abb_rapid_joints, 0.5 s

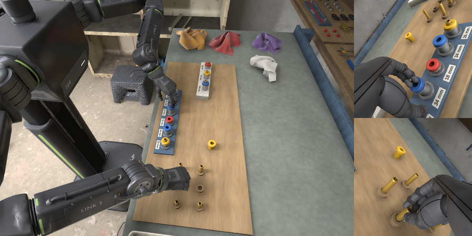R joints 91 71 -114 109 66 -27 23, 520 -280 915, 9 5 -99, 88 47 10, 2, tips 11 31 104, 21 47 106, 5 44 104, -8 34 51, -17 34 47. L joints 93 38 -112 129 40 -60 79, 430 42 938, 0 0 -100, -88 48 0, 40, tips 13 -13 105, 20 -65 106, 6 -65 105, -8 -33 53, -18 -33 48. Torso joints 745. Base. Camera 554 -509 1539, -9 61 -79, 99 12 -2
T_ROB_R: MoveAbsJ [90.7,70.9,-113.8,108.5,66.1,-26.6,22.5], vmax, fine, tool0;
T_ROB_R: g_MoveTo 2.2;
T_ROB_R: Set_thumb [11.3,31.0,104.5];
T_ROB_R: Set_index [21.0,47.3,106.4];
T_ROB_R: Set_middle [5.4,44.3,104.3];
T_ROB_R: Set_ring [-8.1,34.1,51.4];
T_ROB_R: Set_little [-17.4,33.8,46.6];
T_ROB_L: MoveAbsJ [93.0,37.9,-112.3,128.7,40.0,-60.1,79.4], vmax, fine, tool0;
T_ROB_L: g_MoveTo 40.0;
T_ROB_L: Set_thumb [12.6,-12.9,104.6];
T_ROB_L: Set_index [20.4,-65.4,105.6];
T_ROB_L: Set_middle [5.7,-65.5,105.1];
T_ROB_L: Set_ring [-8.0,-33.5,53.3];
T_ROB_L: Set_little [-18.3,-32.9,47.6];
Set_torso [744.8];
Set_base [0.0,0.0,0.0];

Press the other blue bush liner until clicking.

T_ROB_R: MoveAbsJ [91.3,71.0,-113.5,108.6,67.3,-27.3,21.7], vmax, fine, tool0;
T_ROB_R: g_MoveTo 0.0;
T_ROB_R: Set_thumb [15.2,42.4,101.4];
T_ROB_R: Set_index [18.0,37.3,102.5];
T_ROB_R: Set_middle [5.4,43.0,103.4];
T_ROB_R: Set_ring [-8.1,34.0,48.3];
T_ROB_R: Set_little [-17.7,33.8,43.4];
T_ROB_L: MoveAbsJ [92.0,37.7,-112.7,127.8,39.2,-59.6,79.3], vmax, fine, tool0;
T_ROB_L: g_MoveTo 40.4;
T_ROB_L: Set_thumb [12.8,-12.6,104.6];
T_ROB_L: Set_index [19.3,-66.0,105.3];
T_ROB_L: Set_middle [4.6,-65.9,105.8];
T_ROB_L: Set_ring [-8.0,-33.5,55.9];
T_ROB_L: Set_little [-17.3,-32.9,50.3];
Set_base [0.1,0.1,0.0];
